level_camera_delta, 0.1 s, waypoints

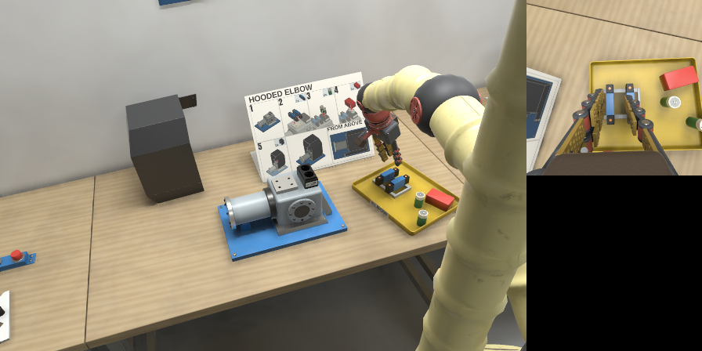R 333 850 1064, 33 92 22, 53 1 -85, 34. Base. Camera 969, -6 64 77, 100 9 0

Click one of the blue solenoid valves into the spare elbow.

R492559508
